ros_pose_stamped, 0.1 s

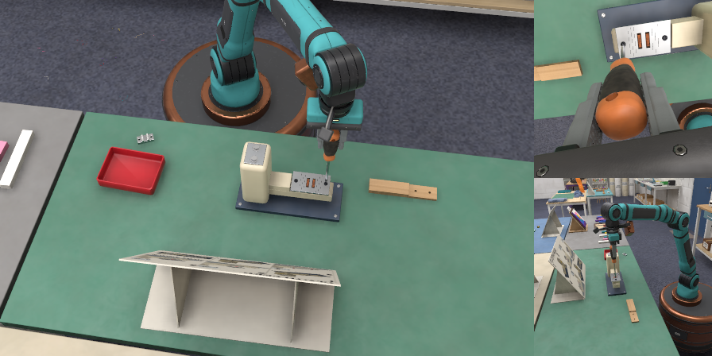R 728 361 251, 0 0 -100, 7 -100 0, 33. Camera 1518 351 1295, -54 -9 -83, -14 99 -2
pose: {position: {x: 0.7275, y: 0.3612, z: 0.2514}, orientation: {x: 0.999, y: 0.035, z: 0.000, w: 0.002}}
gripper: {position: 0.0329}

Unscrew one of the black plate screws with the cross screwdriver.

pose: {position: {x: 0.7274, y: 0.3604, z: 0.2518}, orientation: {x: 0.968, y: -0.250, z: -0.001, w: 0.002}}
gripper: {position: 0.0237}
